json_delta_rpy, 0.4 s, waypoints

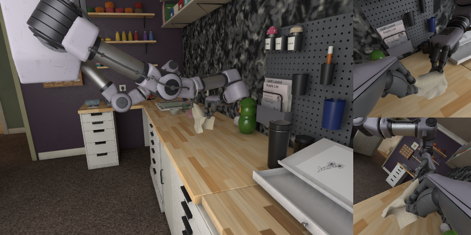R 616 9 233, -3 43 -90, -12 89 43, 0, tips 15 37 125, 21 50 125, 5 49 125, -12 42 59, -27 39 53. L 600 124 265, -7 -32 -94, -97 24 -1, 0, tips 14 -39 126, 21 -50 126, 5 -48 126, -12 -41 59, -27 -39 53. Base. Camera 76 -855 495, 38 89 -26, 91 -40 -4

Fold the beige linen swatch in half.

{"right": {"position": {"x": 0.0, "y": -0.1, "z": 0.0}, "grip": 0.33, "thumb": {"thumb_x": -0.2, "thumb_y": -15.9, "thumb_z": -1.3}, "index": {"index_x": 2.0, "index_y": 22.5, "index_z": 0.7}, "middle": {"middle_x": 0.0, "middle_y": 23.5, "middle_z": -0.2}, "ring": {"ring_x": 0.0, "ring_y": -1.3, "ring_z": 7.5}, "little": {"little_x": 0.0, "little_y": -1.0, "little_z": 6.5}}, "left": {"position": {"x": 0.0, "y": 0.1, "z": 0.0}, "thumb": {"thumb_x": 1.0, "thumb_y": -11.2, "thumb_z": -3.4}, "index": {"index_x": -0.9, "index_y": 6.0, "index_z": -1.8}, "middle": {"middle_x": 0.0, "middle_y": 4.1, "middle_z": -2.1}, "ring": {"ring_x": 0.1, "ring_y": 0.0, "ring_z": -0.1}, "little": {"little_x": 0.3, "little_y": 0.1, "little_z": 0.5}}}
